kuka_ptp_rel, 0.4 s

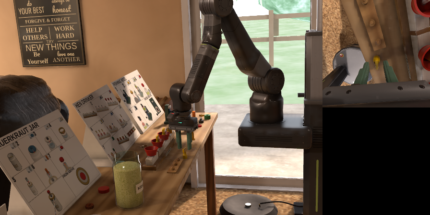R joints -53 45 104 0 31 -29, 362 289 853, 0 0 -100, 99 -16 0, 33. Torso joints 492. Base. Camera -114 1857 1409, 33 -92 -23, -94 -32 -7

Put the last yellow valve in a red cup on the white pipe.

PTP_REL {A1 0.13, A2 0.94, A3 -0.14, A4 0.35, A5 -0.58, A6 -0.04}
GRIP(0.2)
